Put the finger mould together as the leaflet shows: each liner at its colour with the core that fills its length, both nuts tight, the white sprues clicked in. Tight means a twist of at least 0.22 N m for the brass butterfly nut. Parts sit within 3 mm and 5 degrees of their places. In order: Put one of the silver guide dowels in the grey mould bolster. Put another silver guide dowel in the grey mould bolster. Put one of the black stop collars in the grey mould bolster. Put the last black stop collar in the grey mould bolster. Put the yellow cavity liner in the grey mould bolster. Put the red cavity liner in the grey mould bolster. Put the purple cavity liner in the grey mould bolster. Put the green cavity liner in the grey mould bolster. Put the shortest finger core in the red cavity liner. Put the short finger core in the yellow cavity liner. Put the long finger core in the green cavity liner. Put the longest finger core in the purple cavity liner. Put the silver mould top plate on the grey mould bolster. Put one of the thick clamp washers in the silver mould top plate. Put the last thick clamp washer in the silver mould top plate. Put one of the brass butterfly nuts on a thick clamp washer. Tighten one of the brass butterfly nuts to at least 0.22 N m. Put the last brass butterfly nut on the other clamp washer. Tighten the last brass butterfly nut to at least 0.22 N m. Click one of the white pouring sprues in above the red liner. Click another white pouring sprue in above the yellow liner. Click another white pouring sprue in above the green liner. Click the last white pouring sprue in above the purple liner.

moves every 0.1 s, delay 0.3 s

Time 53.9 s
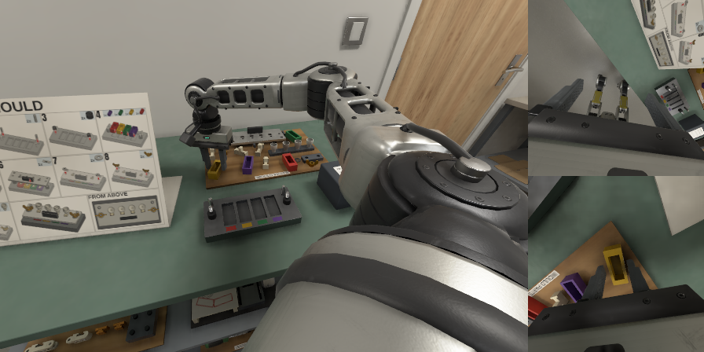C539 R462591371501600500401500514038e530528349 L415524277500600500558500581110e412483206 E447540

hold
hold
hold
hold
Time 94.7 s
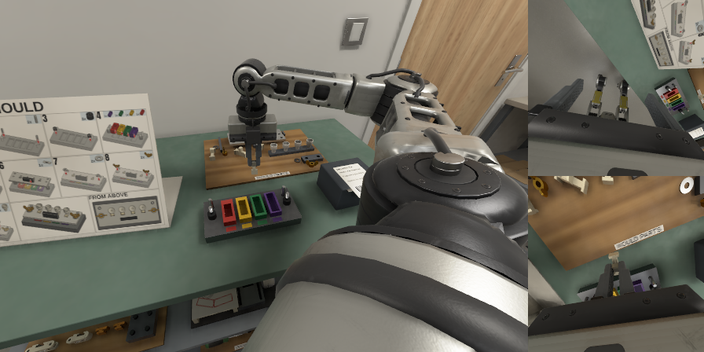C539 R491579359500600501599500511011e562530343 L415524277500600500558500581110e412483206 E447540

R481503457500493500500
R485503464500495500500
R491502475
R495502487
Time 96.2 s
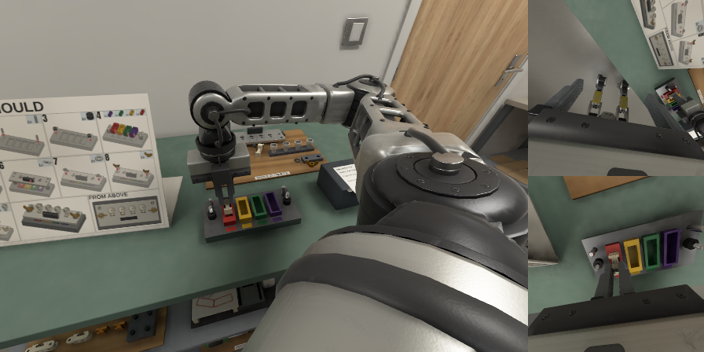C539 R478581328500600500597500526011e547533347 L415524277500600500558500581110e412483206 E447540

R500506500
R500505500
R500505501
R500506501
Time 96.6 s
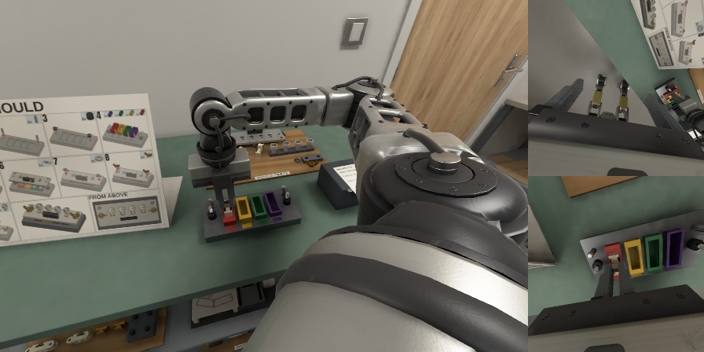C539 R478583328500600500597500526011e547534347 L415524277500600500558500581110e412483206 E447540

R500506500
R500504500
hold
hold
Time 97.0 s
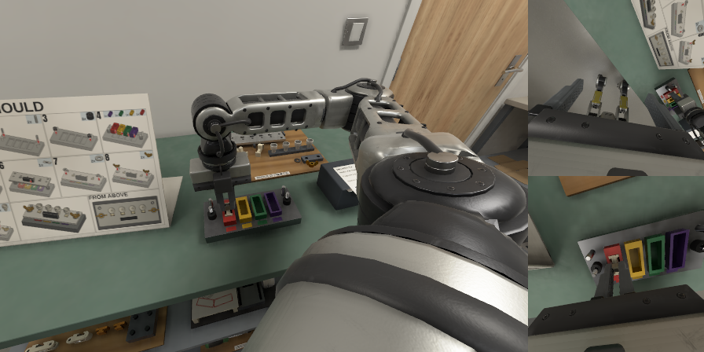C539 R478586328500600500597500526011e548535347 L415524277500600500558500581110e412483206 E447540

R500501500500499500515
R500501500500499500509
R500501500
hold
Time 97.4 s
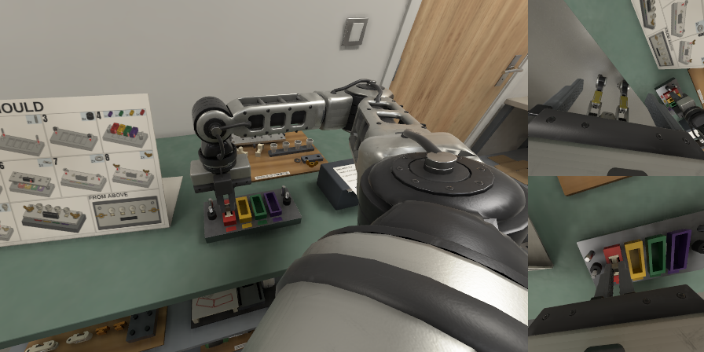C539 R478587328500600501596500527024e548535347 L415524277500600500558500581110e412483206 E447540

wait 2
R500493500
R500486502
R500484511500499500500
R499487522500496500500e505492500
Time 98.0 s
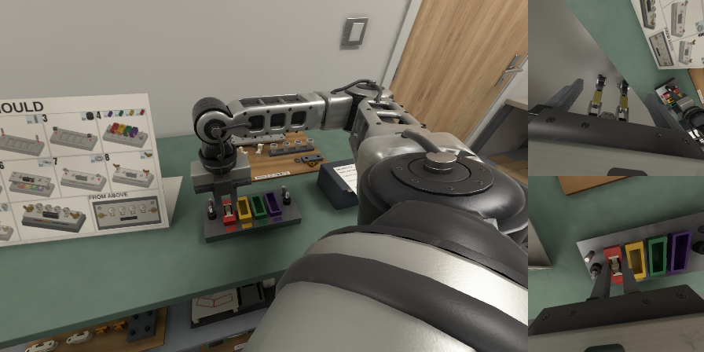C539 R478587328500600501596500527020e548535347 L415524277500600500558500581110e412483206 E447540

R500492535500490500500
R501496546500485500503
R503497550500482500500
R503497550500482500500
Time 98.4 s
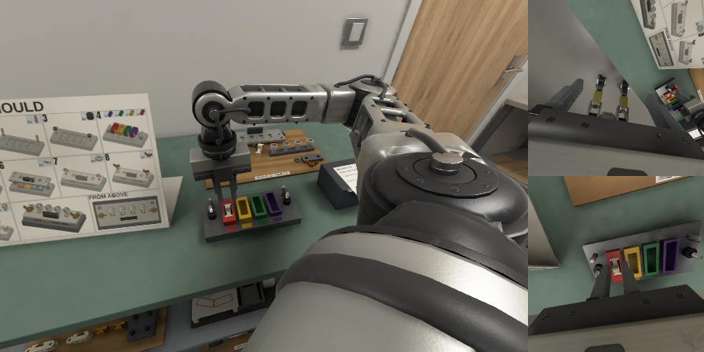C539 R478581333500600500596500530020e548532347 L415524277500600500558500581110e412483206 E447540

R501498548500482500500
R499500547501481500500
R499500548501481500500
R501500550501481500500
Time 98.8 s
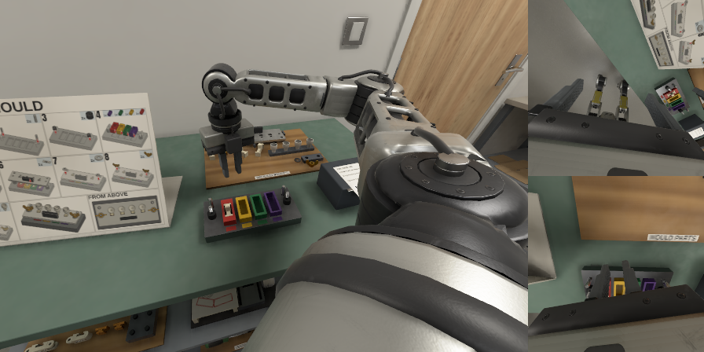C539 R479579354500600500585500552023e550531347 L415524277500600500558500581110e412483206 E447540

R501502550501481500500
R501504548501483500500
R500508541501487500500
R499511533501491500500
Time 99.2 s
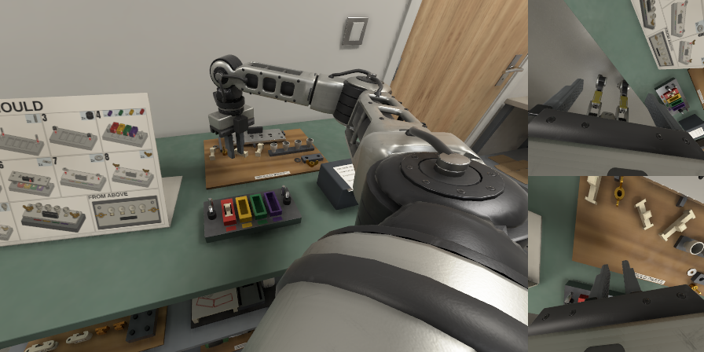C539 R479579378500600500564500577023e542532348 L415524277500600500558500581110e412483206 E447540

R499510520501495500500
R499508509
hold
hold
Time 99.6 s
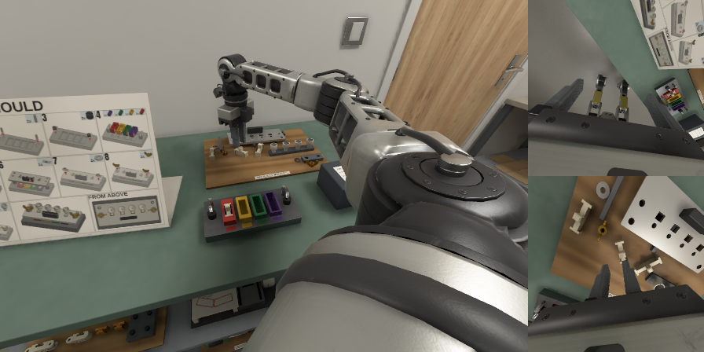C539 R478582393500600499550501586023e535532349 L415524277500600500558500581110e412483206 E447540

hold
hold
hold
R500506500500499500500
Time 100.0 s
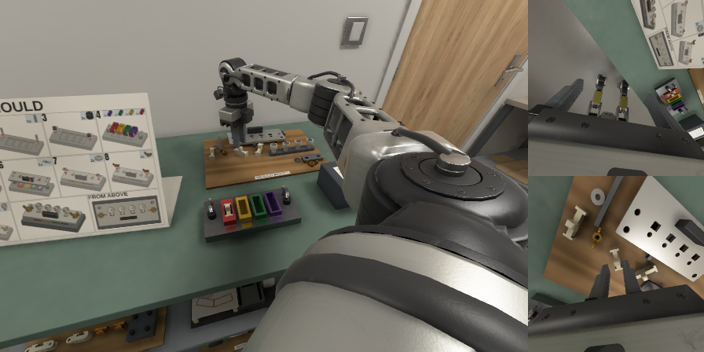C539 R478584396500600500549500587023e533533349 L415524277500600500558500581110e412483206 E447540

R501512500
R501513501499499500500
R500509501
R499505500
hold
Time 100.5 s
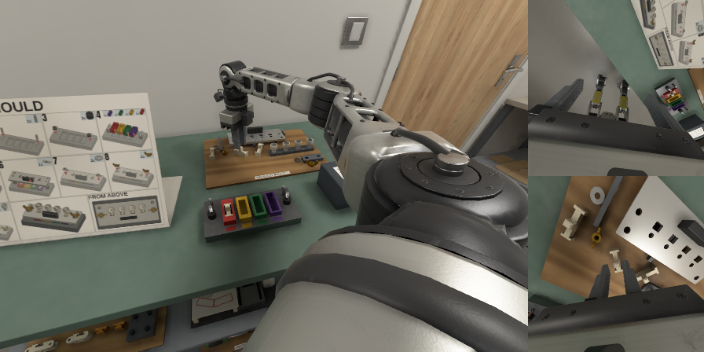C539 R478587396500600500548500588023e533534349 L415524277500600500558500581110e412483206 E447540

hold
R500500500501500500477
hold
hold
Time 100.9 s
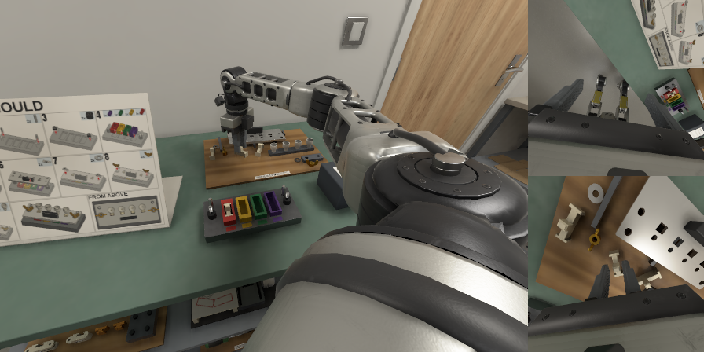C539 R478589396500600499548500588023e533535349 L415524277500600500558500581110e412483206 E447540

hold
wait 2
R500493499
R500486497
R502481490500502500500
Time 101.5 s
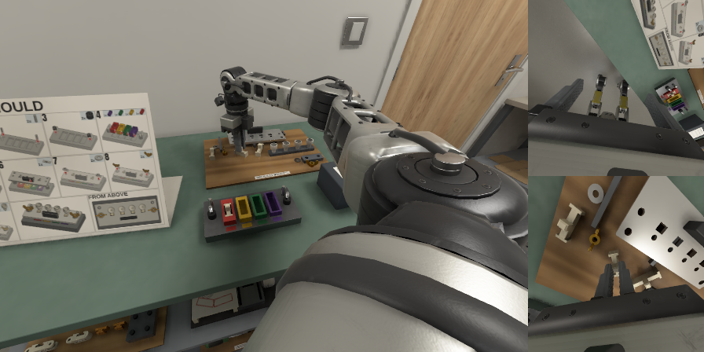C539 R478589396500600500548500588011e533535349 L415524277500600500558500581110e412483206 E447540

R503480481499504500500
R504482473499508500500
R504486466500513500500e524494497
R505491459500516500500e526493496
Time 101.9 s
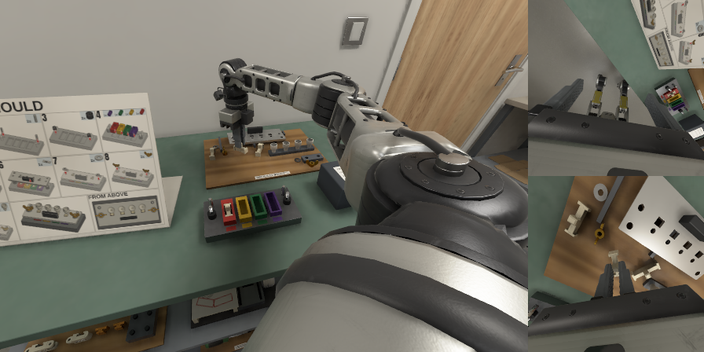C539 R479582391500600500550500586011e537533349 L415524277500600500558500581110e412483206 E447540

R507495455499518500500e524497495
R506498452499519500500e523500494
R504499450499519500500e519499495
R504499450499519500500
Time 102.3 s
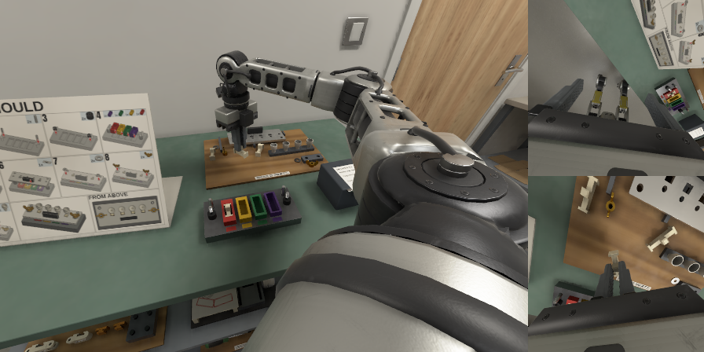C539 R481578377500600501566499575011e545531348 L415524277500600500558500581110e412483206 E447540

R505500451499519500500
R505501452499519500500
R505502453499518500500
R505503456499515500500
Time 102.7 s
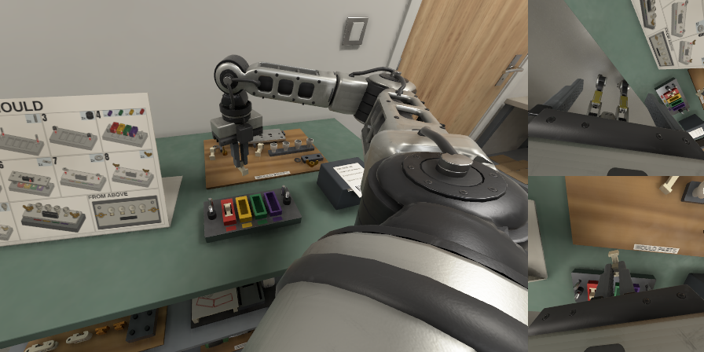C539 R484577355500600501585500553011e554530346 L415524277500600500558500581110e412483206 E447540

R504505462499512500500
R503505475499507500500
R501505487
hold
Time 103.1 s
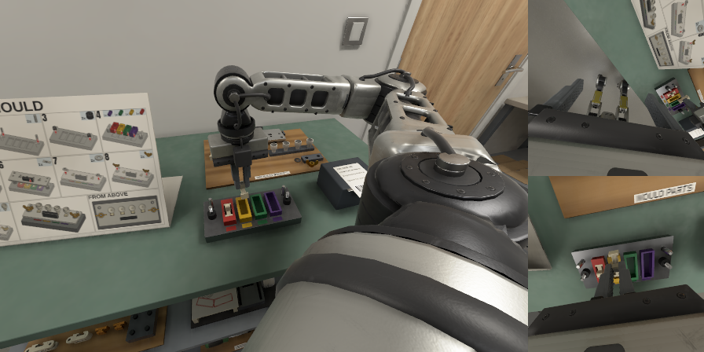C539 R487578336500600501595500530011e558530344 L415524277500600500558500581110e412483206 E447540

R500501499
hold
hold
hold
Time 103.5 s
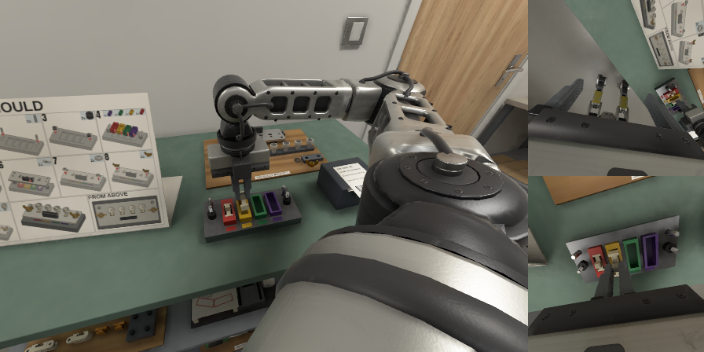C539 R487579330500600500596500527011e558530344 L415524277500600500558500581110e412483206 E447540

R500501500
R499503500
R499505499
R499506499
R500506500
R500505500
R500505500
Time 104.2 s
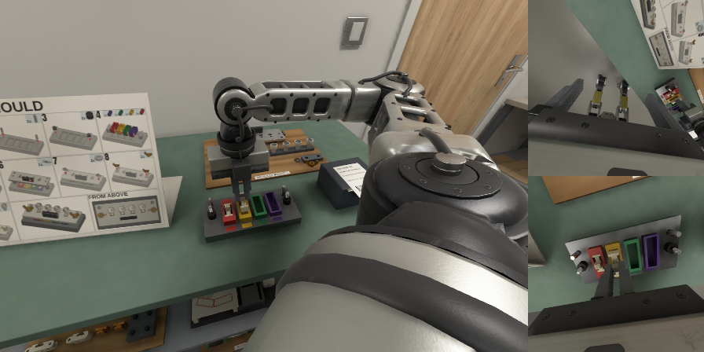C539 R487581330500600500596500527011e558531344 L415524277500600500558500581110e412483206 E447540

R500506499
R499506500
R499506500
R500505500
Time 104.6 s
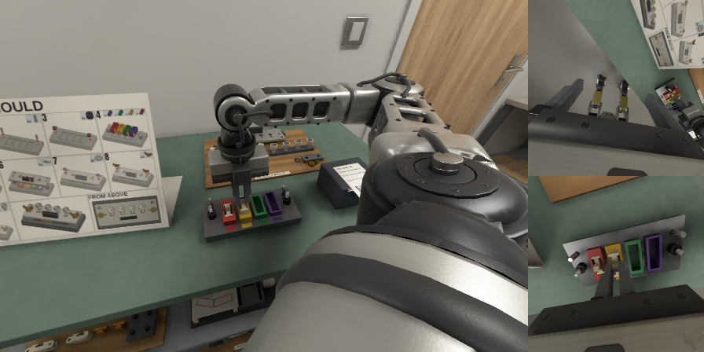C539 R487583330500600500596500527011e558531344 L415524277500600500558500581110e412483206 E447540

R500504499499500500500
hold
hold
hold
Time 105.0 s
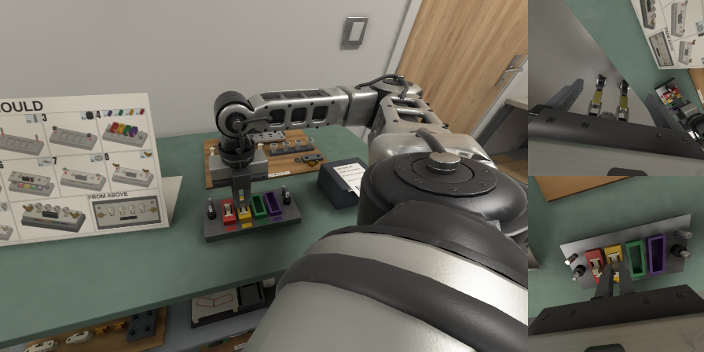C539 R487585330500600500596500527011e557532344 L415524277500600500558500581110e412483206 E447540

R500500500500500500514
R500500500500500500509
hold
hold
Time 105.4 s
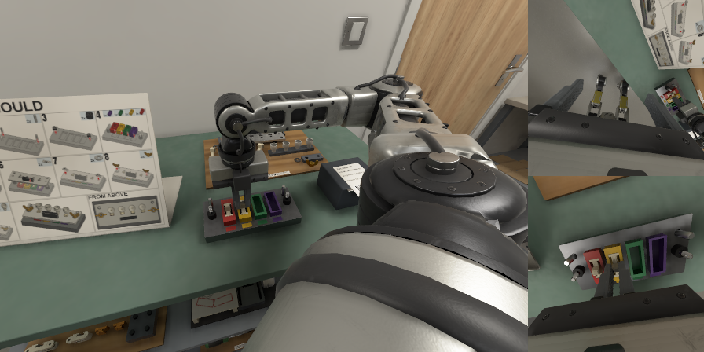C539 R487586330500600500596500527025e557532344 L415524277500600500558500581110e412483206 E447540

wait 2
R500493501
R500486503
R495486510
R489489520500501500500
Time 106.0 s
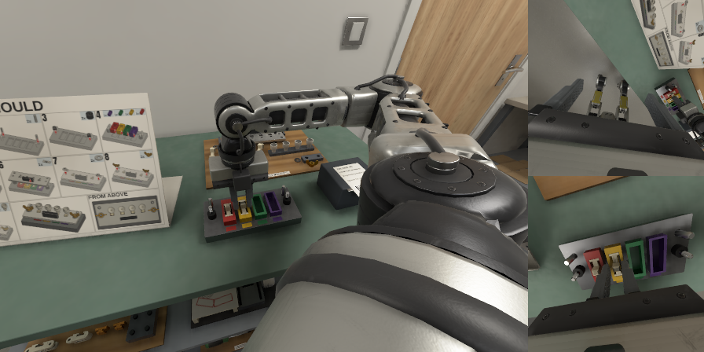C539 R487586330500600499596500527020e558532344 L415524277500600500558500581110e412483206 E447540

R482492534
R476494544500502500503
R474496548e475500507
R475497548501502500500e472498507
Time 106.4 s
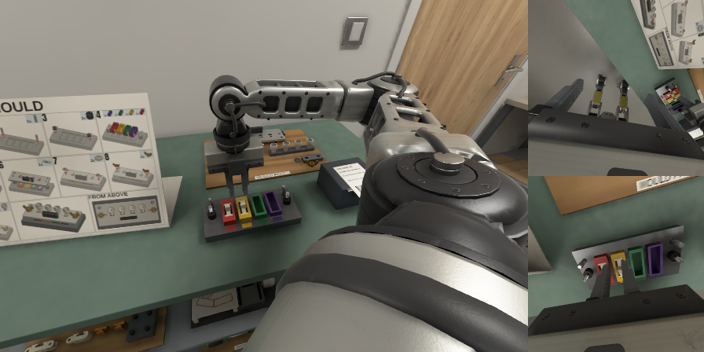C539 R482580339500600499597500526020e553531346 L415524277500600500558500581110e412483206 E447540

R477500547501502500500
R478502547501502500500
R477502548501502500500
R476502547501502501500
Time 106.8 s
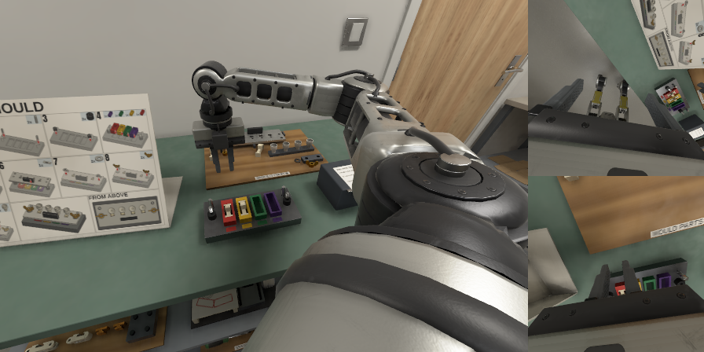C539 R472578357500600499597500523023e544531348 L415524277500600500558500581110e412482206 E447540

R477504546
R479506545502502500500
R483509539
R487510530
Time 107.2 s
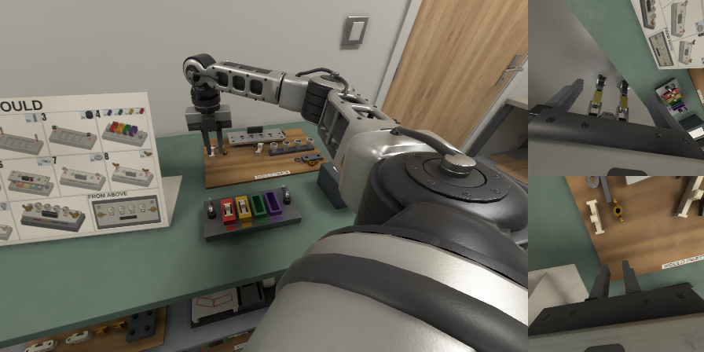C539 R462579378500600499598500520023e529532349 L415523277500600500558500581110e412483206 E447540

R493510519
R497508509
hold
hold
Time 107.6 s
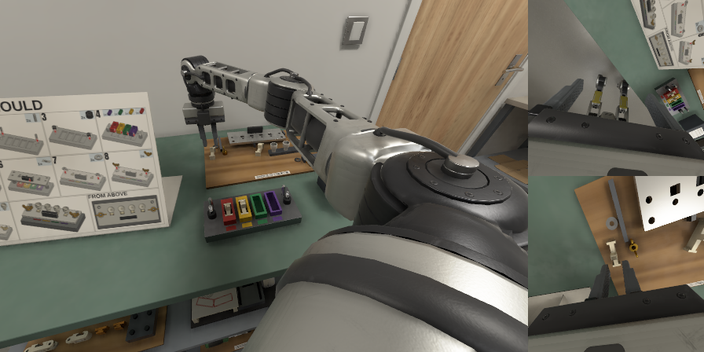C539 R454583393500600499598500519023e509531346 L415523277500600500558500581110e412483206 E447540

hold
hold
hold
R499506501
R498512501
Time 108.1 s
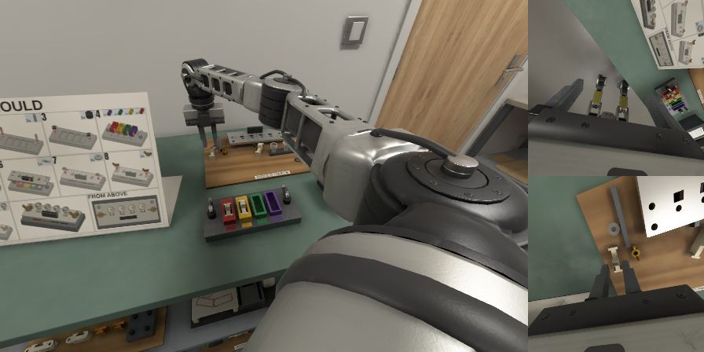C539 R454584394500600500598500519023e508532345 L415523277500600500558500581110e412483206 E447540

R499512500
R501507500
R502503500
hold
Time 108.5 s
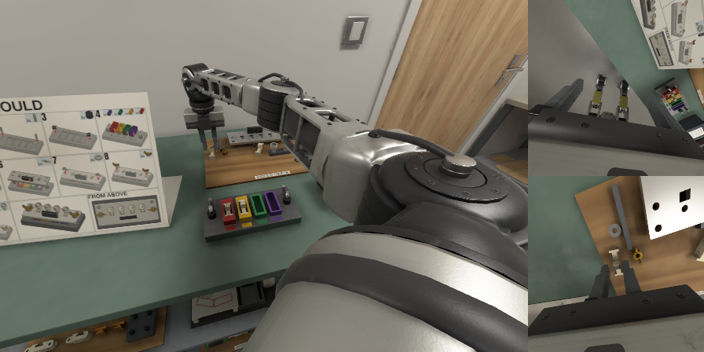C539 R454588394500600500598500519023e507533345 L415523277500600500558500581110e412483206 E447540

hold
hold
R500500500499501500477
hold
R499500500500500500500
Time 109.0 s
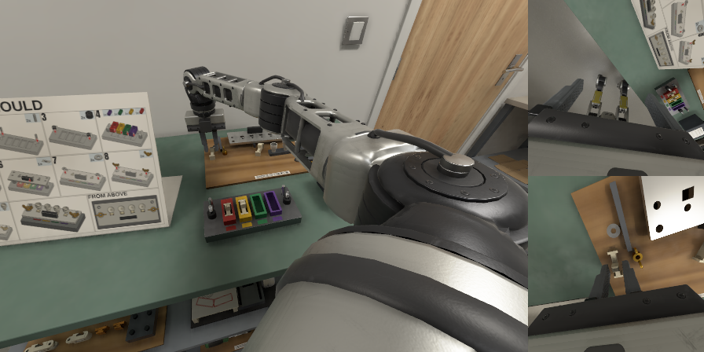C539 R454589394500600500598500519023e508534345 L415523277500600500558500581110e412483206 E447540

hold
hold
hold
R501494500
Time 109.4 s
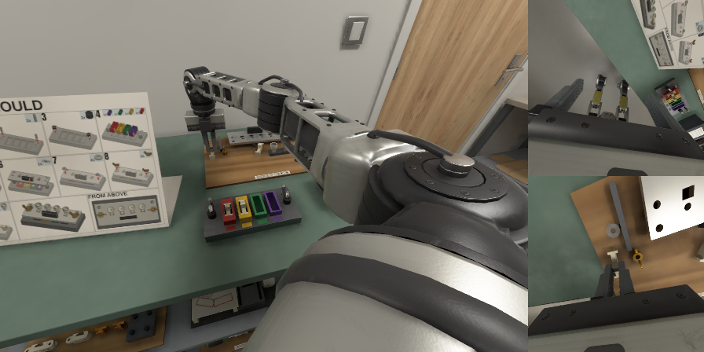C539 R454589394500600500598500518011e507534345 L415523277500600500558500581110e412483206 E447540

R502487499
R505482494
R508481487
R513483480500499500500
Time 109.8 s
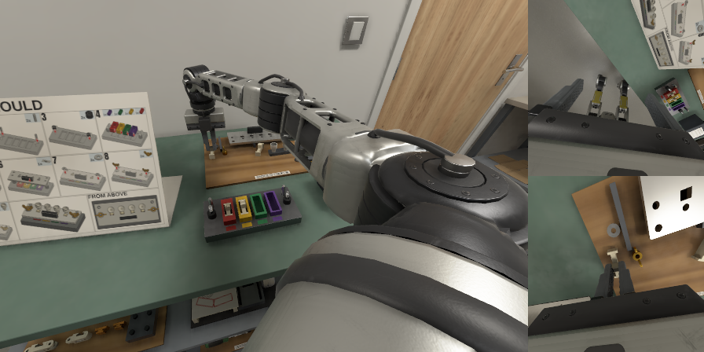C539 R455586394500600500598500518011e508533345 L415523277500600500558500581110e412483206 E447540

R517486474
R522490466499499500500
R525493459499498500500
R526496456499498500500
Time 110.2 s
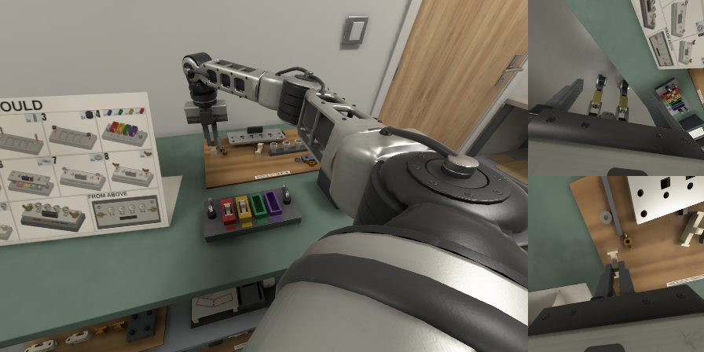C539 R460579386500600501598500519011e522531349 L415523277500600500558500581110e412483206 E447540

R526498456499498500500
R527501458
R529503459498498499500e535496493
R528504458
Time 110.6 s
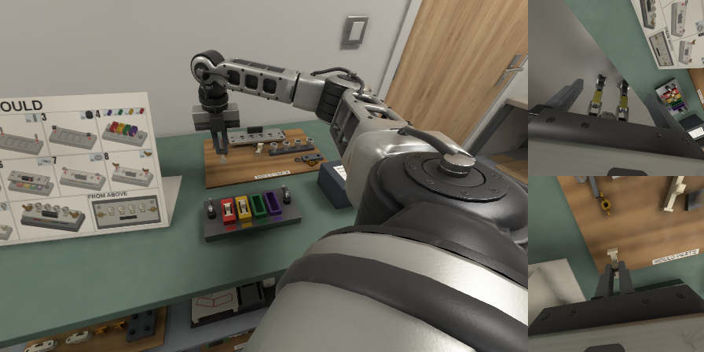C539 R472576367499600501598500522011e541531349 L415523277500600500558500581110e412483206 E447540

R526503457499499500500
R526502457499498500500
R526501458499498500500
R523503465
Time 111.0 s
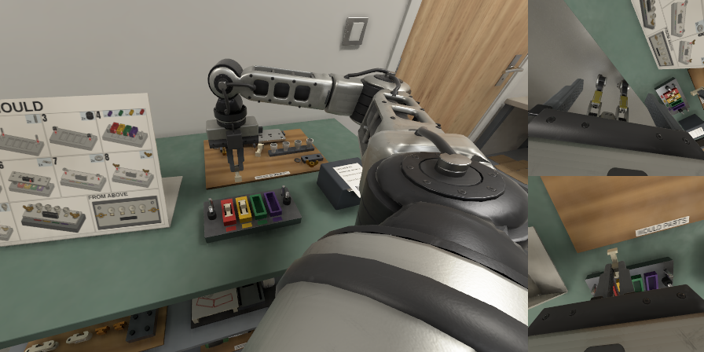C539 R483578352500600501597500524011e552531346 L415524277500600500558500581110e412483206 E447540

R518505475
R510505486
R504504494
R501502498
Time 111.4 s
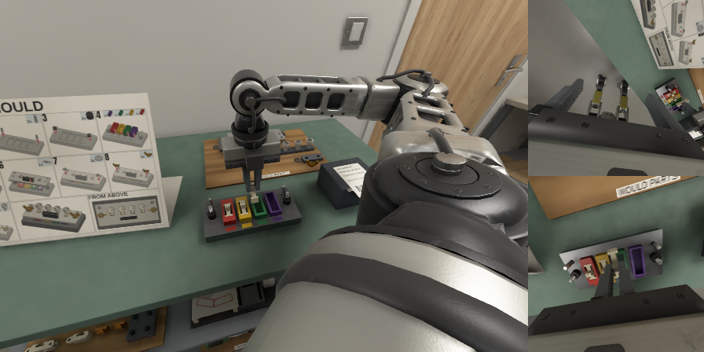C539 R494579335500600501597500526011e565529342 L415524277500600500558500581110e412483206 E447540

R501500499500499500500
hold
hold
hold
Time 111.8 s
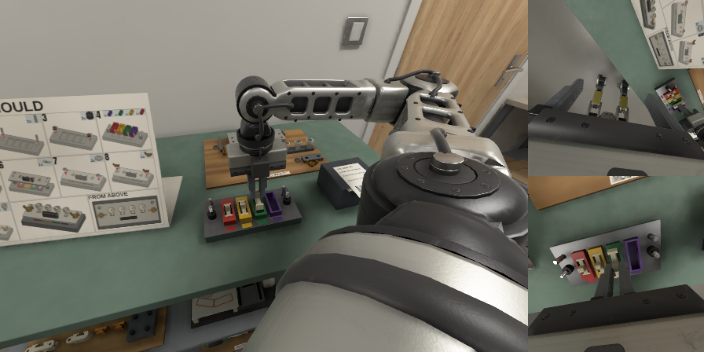C539 R496580332500600500597500526011e567529340 L415524277500600500558500581110e412483206 E447540

R500501500
R500503499
R500504499
R500505499499500500500
R500505500
R500505501
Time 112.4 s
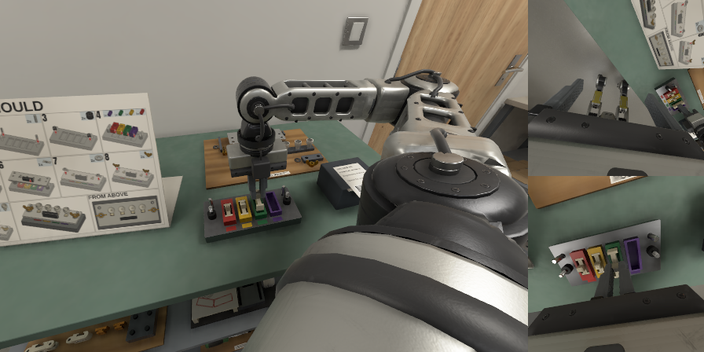C539 R496581332500600500596500526011e568529340 L415524277500600500558500581110e412483206 E447540

R500507500
R499507500
R499505500
R499505500
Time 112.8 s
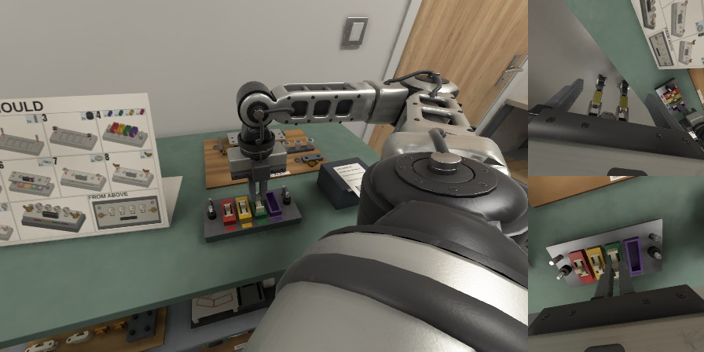C539 R496583332500600499596500526011e568529340 L415524277500600500558500581110e412483206 E447540

R499506500
R499504500
hold
R499501499
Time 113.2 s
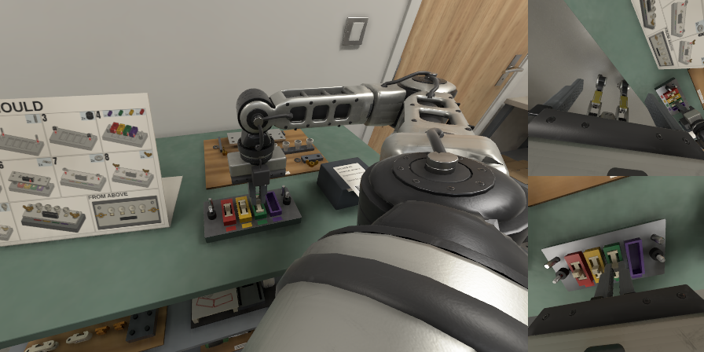C539 R496585332500600499596500526011e567530340 L415524277500600500558500581110e412483206 E447540

hold
R499501499500500500500
hold
hold
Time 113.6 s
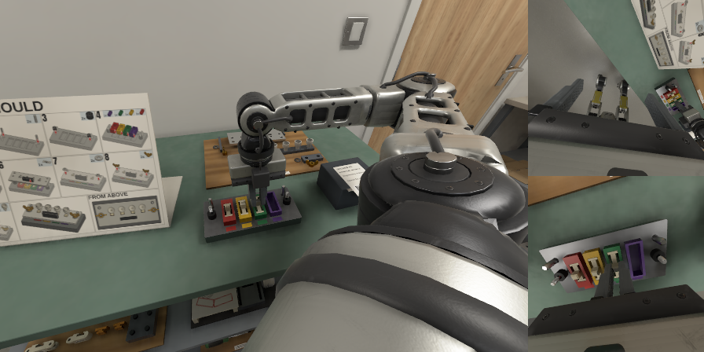C539 R496586332500600500596500526011e567530340 L415524277500600500558500581110e412483206 E447540

R500500500500500500500
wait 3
R500500500500500500514
R500500500500500500509
hold
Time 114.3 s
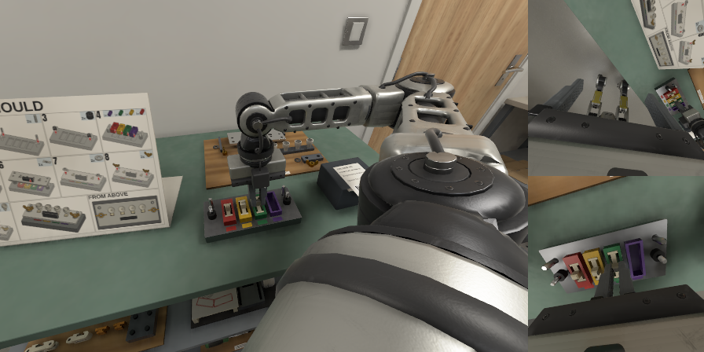C539 R496586332501600500596499526011e567530340 L415524277500600500558500581110e412483206 E447540

hold
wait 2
R500493500500500501500
R500487502
R500487510500501500500
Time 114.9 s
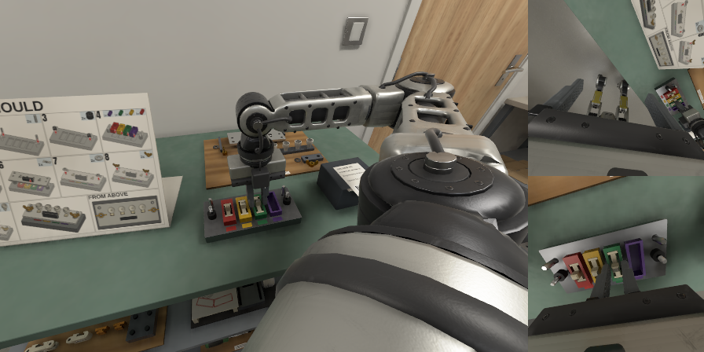C539 R496586332501600500596499526020e567530340 L415524277500600500558500581110e412483206 E447540

R499489520500502500500
R499492533500505500500
R499494545500509500503
R500496551500511500500
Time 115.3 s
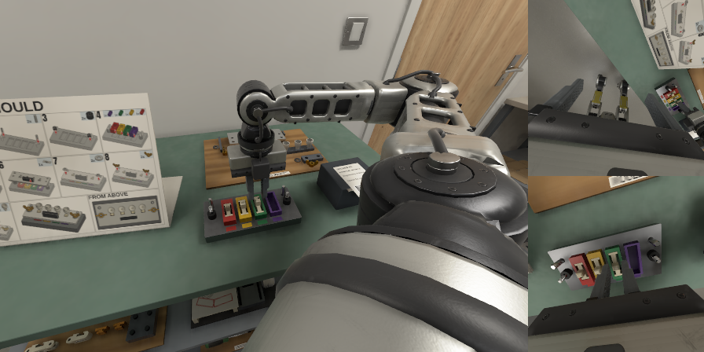C539 R496582335500600500597500525020e568529340 L415524277500600500558500581110e412483206 E447540

R502497553500511500500
R502499554500511500500
R501501553501511500500
R499501552501511500500
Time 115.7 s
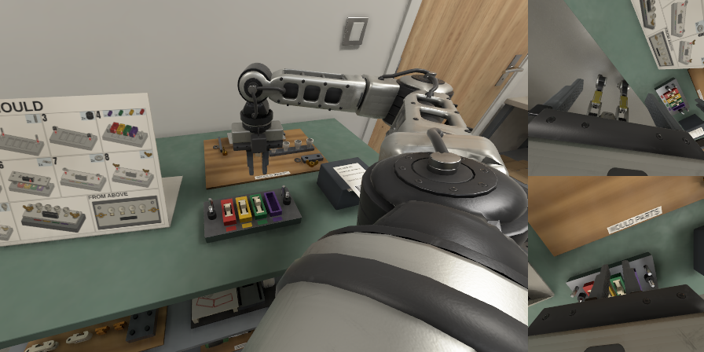C539 R495579355500600499599500512023e566529341 L415524277500600500558500581110e412483206 E447540

R499500551501511500500
R499502551501511500500
R499505550501511500500
R499509542501508500500
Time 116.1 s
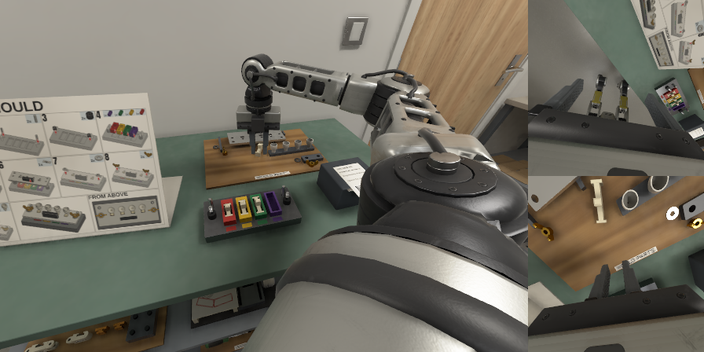C539 R495579379500600499600500495023e559531344 L415524277500600500558500581110e412483206 E447540

R499511531501505500500e478499505
R499509518e486499503
R499506507
R500504502
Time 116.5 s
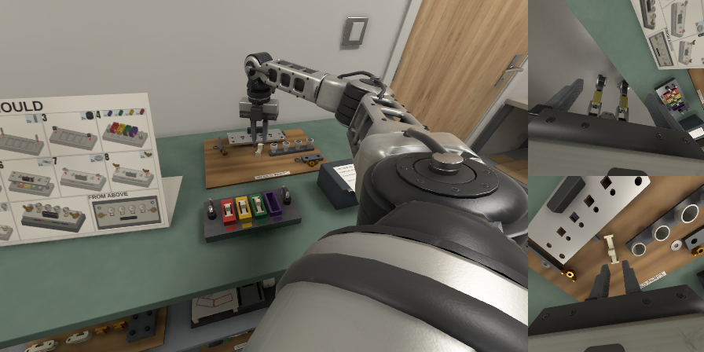C539 R495582398499600498598500481023e547533347 L415524277500600500558500581110e412483206 E447540

hold
hold
hold
hold
